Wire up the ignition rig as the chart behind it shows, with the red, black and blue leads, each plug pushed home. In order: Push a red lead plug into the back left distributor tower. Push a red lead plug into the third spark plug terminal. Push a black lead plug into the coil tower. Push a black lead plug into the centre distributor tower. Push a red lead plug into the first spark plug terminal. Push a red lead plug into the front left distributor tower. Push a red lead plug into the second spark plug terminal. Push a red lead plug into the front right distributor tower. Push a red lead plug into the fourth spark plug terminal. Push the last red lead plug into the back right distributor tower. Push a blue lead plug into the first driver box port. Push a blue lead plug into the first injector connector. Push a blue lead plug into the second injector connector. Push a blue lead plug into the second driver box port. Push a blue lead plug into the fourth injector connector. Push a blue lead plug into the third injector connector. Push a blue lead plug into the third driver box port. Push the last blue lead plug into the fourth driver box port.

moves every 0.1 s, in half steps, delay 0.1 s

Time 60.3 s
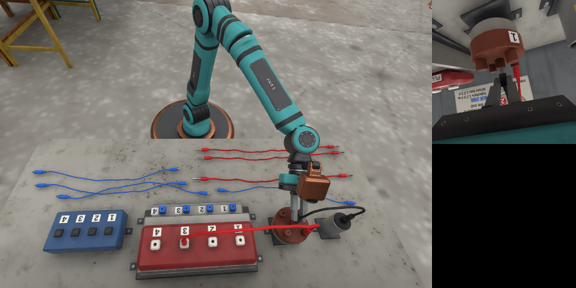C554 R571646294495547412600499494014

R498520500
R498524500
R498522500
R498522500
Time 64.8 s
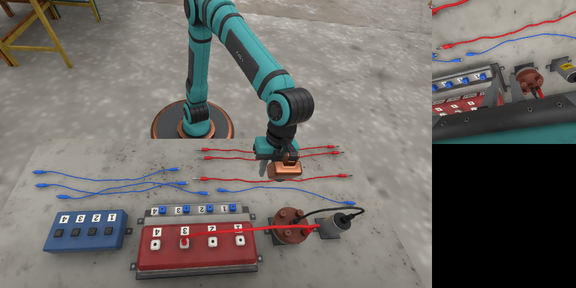C554 R548635326501598480600501508024

R431504537560438518500
R429510535558438523500
R429514532555436526500
R425522529547434528500
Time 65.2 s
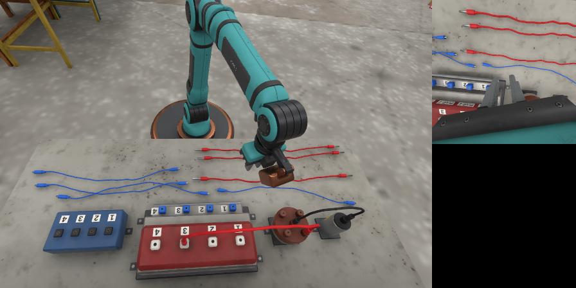C554 R537636333493599512591501542024

R423528525537428528500
R421536523526424523500
R421544521514420515500
R420552517505418509500
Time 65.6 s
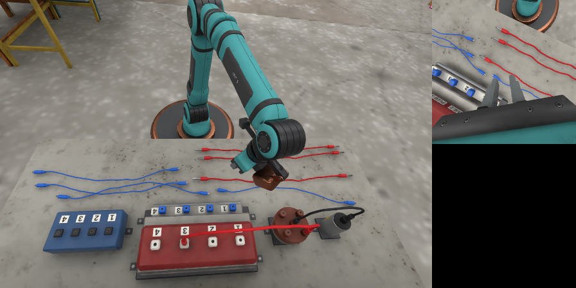C554 R525640337472592527568500573024

R422558516501416504500
R430560511499420503500
R441562510500428500500
R454558508500444500500
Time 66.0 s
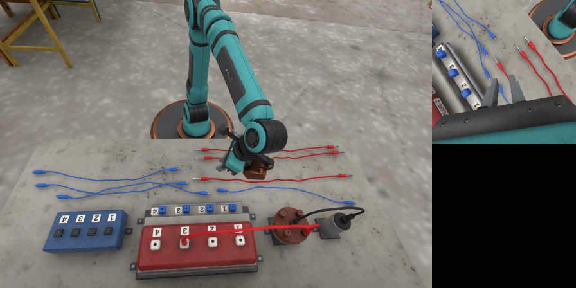C554 R513650339459590513529499596024

R465556507500460500500
R474546503498476500500
R484534501
R492518502
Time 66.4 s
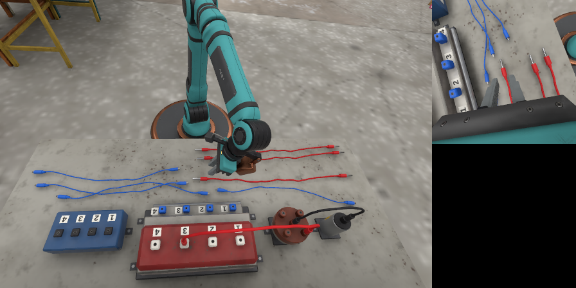C554 R506659340457590502503499600024

R496508502500498500500
hold
hold
hold
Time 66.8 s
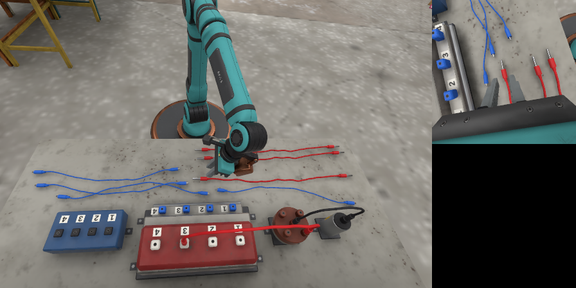C554 R505662340457590501500499600024

R496512502
R492530500498498498500
R486552500498496498500
R482566498498494498500
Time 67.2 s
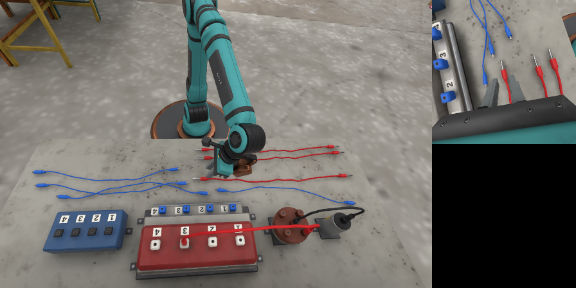C554 R505665340458591501500499600024

R484564500
R486554500
R490538502
R494524502
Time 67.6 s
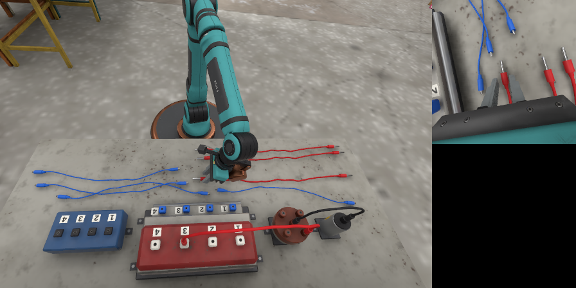C554 R502675340458591499498500600024

hold
R500504502
R500500502
hold
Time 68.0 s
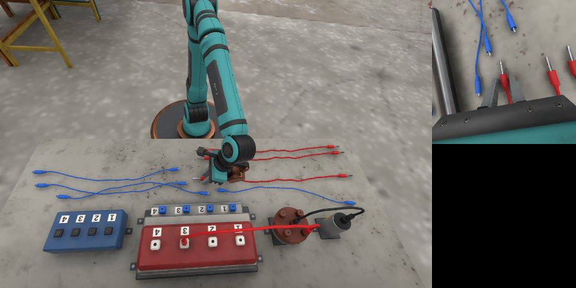C554 R502677340458591499498500600024

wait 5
R500498504
hold
hold
R500498502500500500476
hold
hold
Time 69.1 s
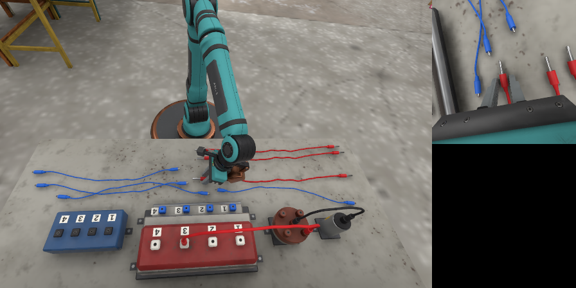C554 R502677340458591499498500600023

hold
R500490500
R502472500
R504446494498502496500
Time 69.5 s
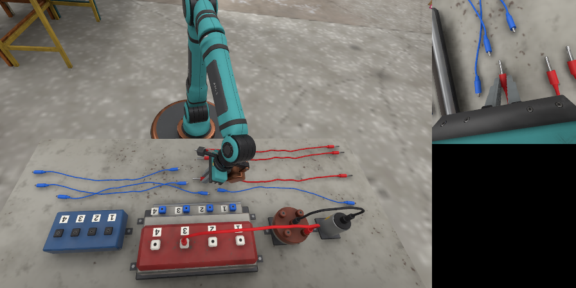C554 R502677340458591499498500600013

R506418488498506490500
R509400476499516476500
R515392466497528458500
R520396456494538444500
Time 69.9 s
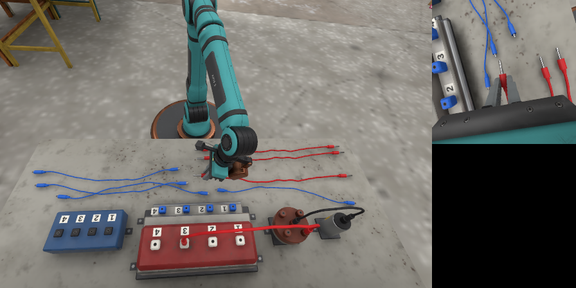C554 R503664337465594500502501600013

R524402447491542434500
R528408439487544431500
R533412430482544430500
R536418424476546432500
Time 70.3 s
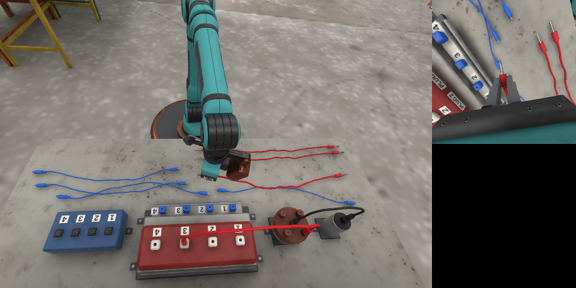C554 R507649328500600499526501597013

R537424420472546433500
R540432417467546433500
R543436415462546436500
R545442409458548438500
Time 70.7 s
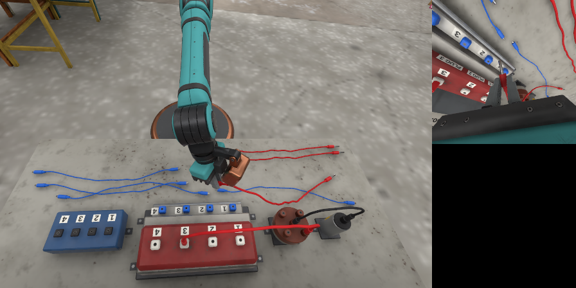C554 R513637315533592481549500587013

R546446406453548442500
R544452403449548445500
R546458401446548449500
R545470401448544453500
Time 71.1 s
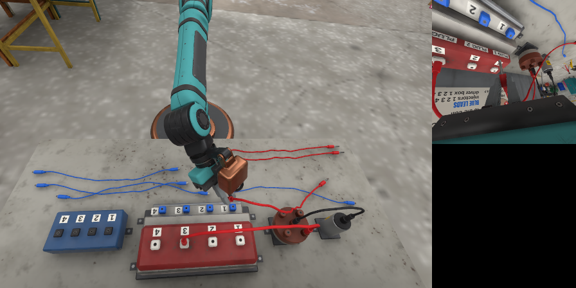C554 R520629300551570449570501571013

R544486401454540462500
R537508416464532472500
R528532436476520485500
R517540461486512493500
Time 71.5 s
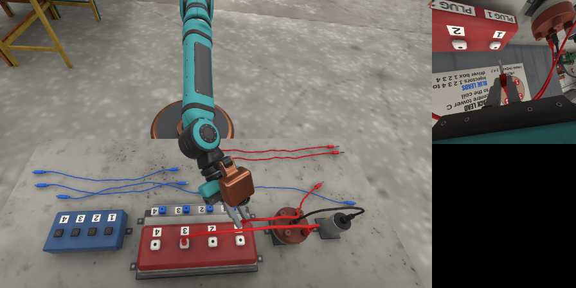C554 R527627284550544425583500555013

R510538480
R506524494
hold
hold
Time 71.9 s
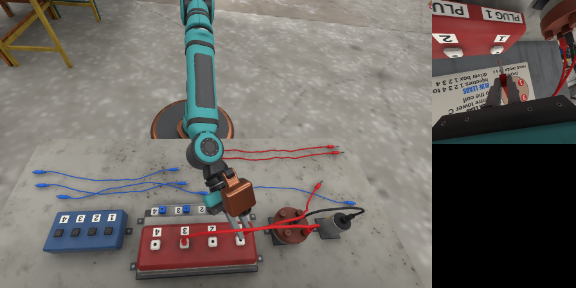C554 R529633280548539422585500552013

hold
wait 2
R499500502
R499504502498500499500
R499508502498500496500
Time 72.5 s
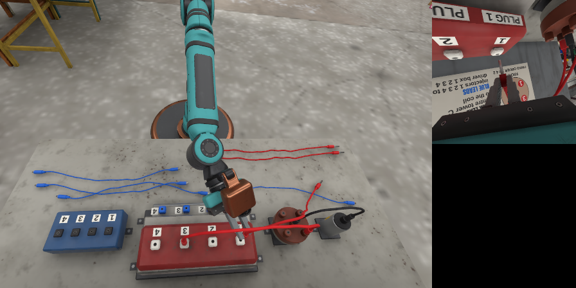C554 R529633280548540422585500552013

R499510502
R499510502498500496500
R499510502
R499512502
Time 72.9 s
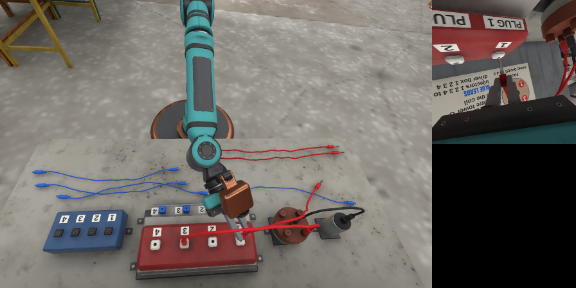C554 R528635280549538421585499552013

R499512502
R501512503
R501512503
R501514503
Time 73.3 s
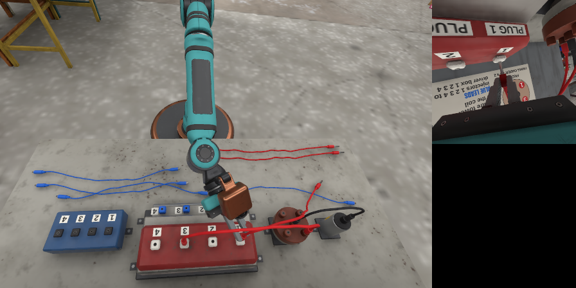C554 R528638280549537421585499552013

R501512503
R500512504
R500514504
R501516503
